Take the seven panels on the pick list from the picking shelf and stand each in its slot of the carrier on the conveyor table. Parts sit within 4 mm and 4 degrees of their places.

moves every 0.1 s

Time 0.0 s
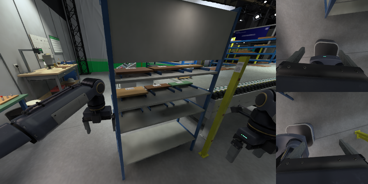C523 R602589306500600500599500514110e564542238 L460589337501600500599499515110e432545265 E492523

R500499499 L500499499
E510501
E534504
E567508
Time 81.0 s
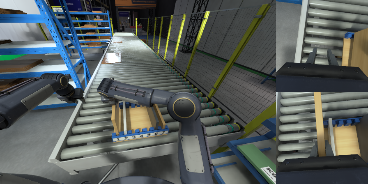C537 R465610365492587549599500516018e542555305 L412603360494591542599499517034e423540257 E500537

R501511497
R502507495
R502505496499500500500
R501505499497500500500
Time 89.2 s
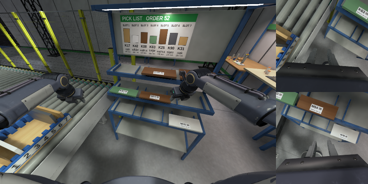C537 R561597361492590542598500518034e586540260 L411602360493591542598499517034e422540258 E500537

hold
hold
hold
hold
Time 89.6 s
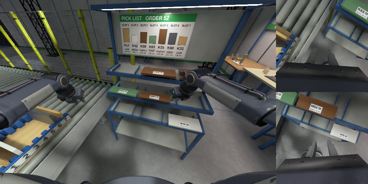C537 R561597360493591542598500518034e587540260 L411603360494591542599499517034e422540257 E500537

R501500500501498500500 L502502501501499499500
R501501503502496499500 L504506505501498497500
R501502507504493498500 L507511509502496494500
R501503510506490497500 L510516513504494492500
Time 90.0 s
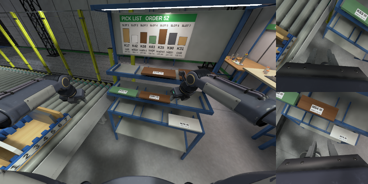C537 R561598362491589544597498523034e587540260 L413605362496590543598494520034e422541259 E500537

R501504513508487496500 L512521517505492489500
R501504515509485495500 L514523519505492488500
R501504516509485495500 L514524521506492488500
R501504516510485496500 L515523521507491488500
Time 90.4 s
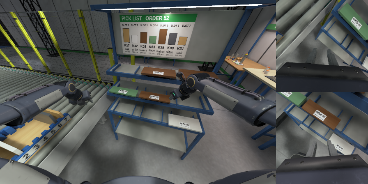C537 R562600369487584552590488542034e588541262 L419615371506586550592476530034e419543266 E500537

R500505515510485496500 L515521520507491488500
R500505514511485496500 L516520520507491488500
R499504513511485497500 L515520519508491488500
R498504513511485497500 L514519517508492488500
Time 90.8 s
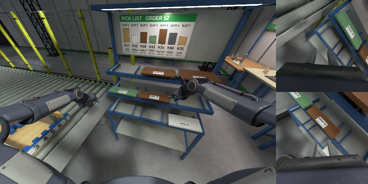C537 R561602375478576561578475558034e590542264 L425625380513579560582457539034e416546273 E500537

R497504512511486496500 L513518516508492489500
R497504511512487496500 L513518516508491489500
R496503510513487496500 L514516514509491489500
R495502509513487496500 L513514512509491489500
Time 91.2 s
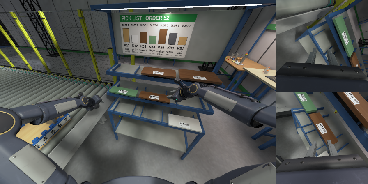C537 R560604381470567568563461567034e593544266 L431632387517569571568440542034e414550279 E500537

R494501507514488496500 L512513511509491489500
R494501505515490495500 L511512509509491490500
R493500504516492494500 L511510507509491490500
R491498503516493494500 L511508506510491490500
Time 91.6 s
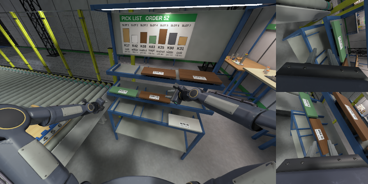C537 R557605384463554576549442565034e599548267 L436638392516556581551425542034e412554285 E500537

R490497501516494494500 L510506505510491490500
R489496500517496493500 L510506504510491491500
R489495501518498492500 L510505505510490491500
R488493503517499492500 L510504507510491491500e502513520
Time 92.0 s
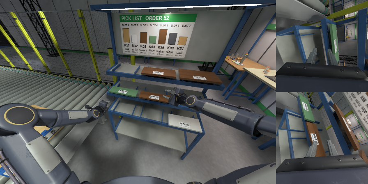C537 R553604385463538585538423551034e604552268 L440641394511542590534413536034e410559292 E500537

R487492506516500491500 L511503509510491491500e502516523
R487490508516501491500 L511502510511491492500
R486488512516502490500 L511502513511491492500
R487488517514503490500 L512502517511491492500
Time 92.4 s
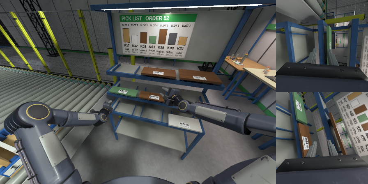C537 R547600389468521592527408530034e601551274 L444642399503526596519405525034e410567302 E500537

R486487524514504489500 L514502521512491493500
R486486530514505488500 L516503525512491493500
R488486536512505488500 L516502531512492493500
R490484540510505488500 L517502534512493494500
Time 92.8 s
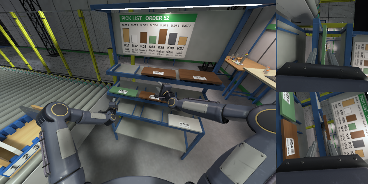C538 R541594402476507597511401510034e594553287 L451644411492509599506401510034e415581316 E500537

R494487540508505490500e485513533 L516502532510494496500
R497490537506504493500e489514529 L513501529507495497500
R501494527503502496500e493512521 L509500521504497498500
R503496516 L506499513
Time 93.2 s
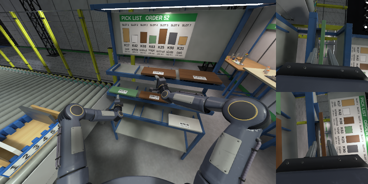C538 R539590417482501598500400501034e589558298 L456645423485499599500400499034e423592324 E500537

R503498506
R501498501 L501498501
R500499499
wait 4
R499499499
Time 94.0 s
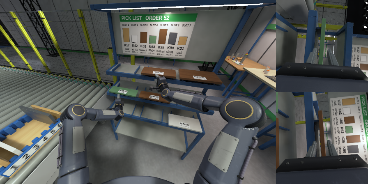C538 R540590419482501598500400501034e589558300 L457644425485499599500400499034e424592325 E500537

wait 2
R500499498
hold
R501499501 L500499501
R502499506 L501499506
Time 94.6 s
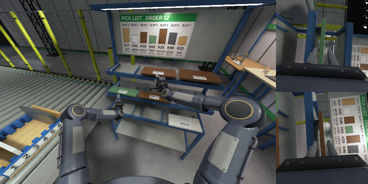C538 R540590420482501598500400501034e589559300 L457644425485499599500400499034e424593325 E500537

R504499514501501500500 L503499513501500500500
R505499521 L506499520
R506499524 L507499523
R507499522 L507499522
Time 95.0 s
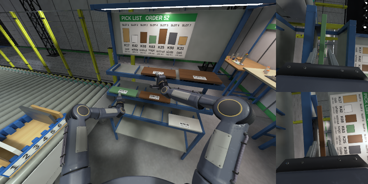C538 R542590428483500599500400500034e588562305 L459644433485498599500400498034e428596327 E500537

R507499520 L506498520
R506498518 L505498518
R504499515500500500466 L505499515500501500466
R503499511 L503499510
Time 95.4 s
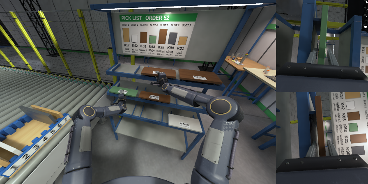C538 R544590437483500599500400500034e586567310 L461644441485498599500400498034e432600330 E500537

R502498506e501508507 L501499505
hold
hold
hold
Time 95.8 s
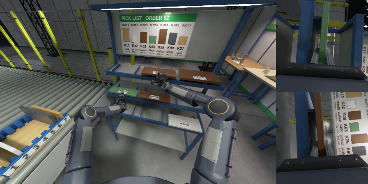C538 R545590438483500598500400500018e587569311 L462645443486499599500400499018e433601330 E500537

hold
hold
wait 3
L499497499
hold
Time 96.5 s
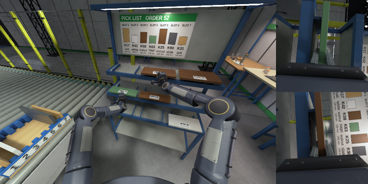C538 R545590438483500598500400500018e587569311 L461644443486499599501400499018e433601330 E500537

hold
hold
R499497498 L500496499
R499493496 L500493498
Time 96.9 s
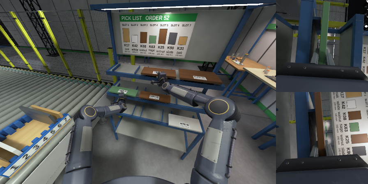C538 R545590438483501599500400501018e587568311 L461644443486499599501400499018e433601330 E500537

R498487491 L499488494
R496481484 L497484489
R493478474500498501500 L494482481
R493477465498495503500 L492482474499501500500
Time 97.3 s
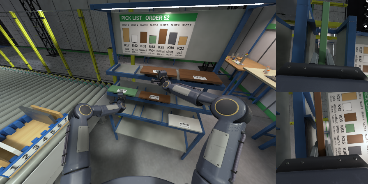C538 R543583430481502598502400503018e586562305 L460638437486499599501400499018e430595327 E500537

R496477461495492506500 L489481472496505502500
R498478461492490508500 L488482474492508504500
R500479463490489509500 L486484476490510506500
R500480464489489508500 L488486477490510506500
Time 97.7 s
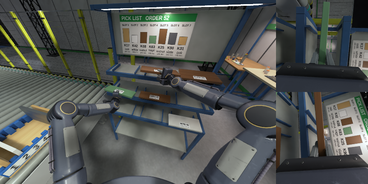C538 R542575414466513593512402518018e593554290 L455631427498511599508401511018e421580318 E500537

R502479463487490508500 L488486478490510507500
R502479462487492507500 L490486478491510507500
R504480462486495506500e492483467 L489485478491510507500
R506484463484497506500e487483469 L488485479491509507500
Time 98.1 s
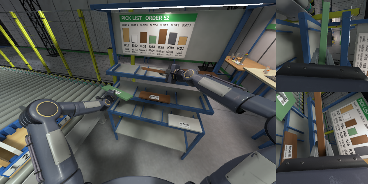C538 R544568399455528585519410540018e594547276 L451626418511526596521405523018e415567305 E500537

R506487465484500505500e486485473 L489485479492509508500
R507491468484503504500e487487477 L490485479492510509500
R508494472485505504500 L490486480492510508500
R509495475485508503500 L489485480493509509500
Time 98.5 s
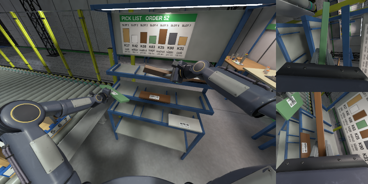C538 R547565386457546578527424560018e588542264 L446621409521540589537412531018e414558293 E500537

R510497478486510503500 L487484480493509509500
R510498480487511503500 L486484479493509509500
R510500482488512503500 L487484479494509510500
R510501483488512504500 L489484479494509511500
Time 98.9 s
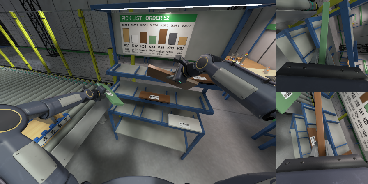C538 R551566378468560573541439568018e586540259 L441614401526552581554422533018e413552283 E500537

R510501484489513504500 L489484479494509510500
R510501485489514504500 L486483478494509511500
R508501486490514504500 L487484478495508511500
R508503486490514505500 L489483477494508511500
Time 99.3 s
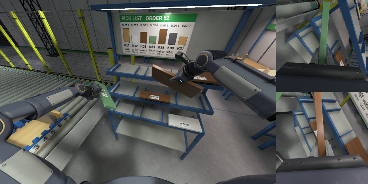C537 R555567373478570568559454567018e585539257 L436608392526564572570436532018e414548275 E500537

R508503486490513506500 L490482477494507511500
R507503486490514506500 L490481477494507512500
R507502487491514506500 L491481477494507512500
R506502488492514506500 L491481477493506512500
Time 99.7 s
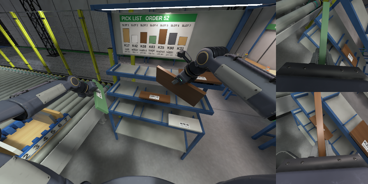C537 R558569368485578560576470558018e585539257 L431601382521575563583452529018e418544268 E500537

R506502488491515506500 L492480476493506513500
R505502489491514506500 L493479476493506513500
R505502490492514506500 L493479477493506512500
R504502491492515506500 L492479477493505513500
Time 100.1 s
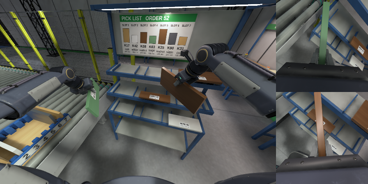C537 R560571364490585552589484543018e585539258 L428593372511585552593472525018e420542263 E500537

R503502491492515506500 L492479476494505513500
R503501492492514506500 L493479476494506512500
R503501493493513506500 L494480478494505511500
R501500495494512505500 L495483482495504510500
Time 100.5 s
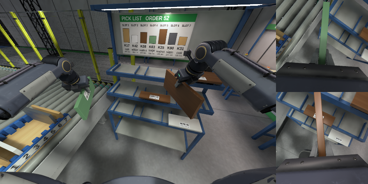C537 R561572361492590544597496524018e584540261 L425585363499590544598491520018e423540259 E500537

R500500496496508504500 L497488487497503508500
R500499497497505502500 L498492491498502505500
L500495495
L500497498
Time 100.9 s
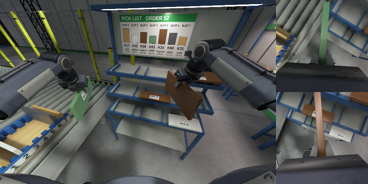C537 R561572361493591541598500518018e584540263 L424583360494591541598498518018e423540258 E500537

hold
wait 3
L501499499
L501500499
hold
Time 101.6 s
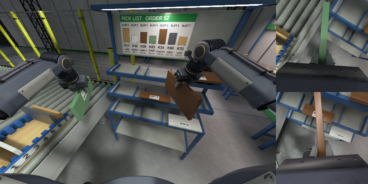C537 R561572361493591541598500518018e584540263 L424583360495591541598498518018e423540258 E500537

hold
L500498498
hold
B501500502
B504502508
B508504516
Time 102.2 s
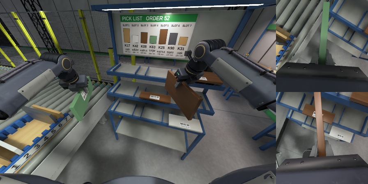C537 R561572361493591541598500518018e584540263 L424583360494591541598498518018e423540258 E500537

B513506526
B517508534
B521510542
B524513551
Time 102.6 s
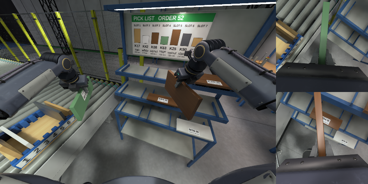C537 R561573361493591541598500518018e584540264 L424583360494591541598498518018e423540258 E500537

B527515558
B531516564
B533517568
B535519573
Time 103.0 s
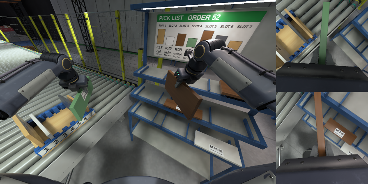C538 R561573361493591541598500518018e584540263 L424583360495591541598498518018e423540258 E500537

B537520578
B539521582
B539521581
B540522584
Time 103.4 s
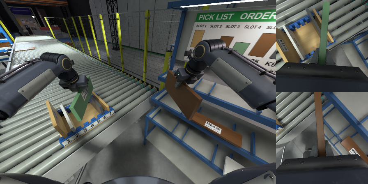C538 R561573361493591540598500518018e584540263 L424583360495591541598498518018e423540258 E500537

B540522584
B540522583
B538520579
B536520577
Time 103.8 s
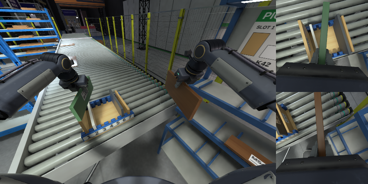C538 R561573360493591540598500518018e584540262 L424583360495591541598498518018e423540257 E500537

B535519574
B532517566
B529515561
B526514555
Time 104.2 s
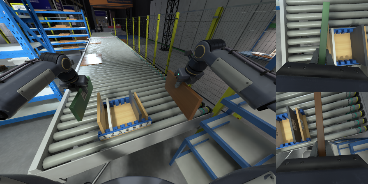C538 R561573360493591540598500518018e584540262 L424583360495591541598498518018e423540257 E500537

B523512549
B519509540
B516507532
B512506523
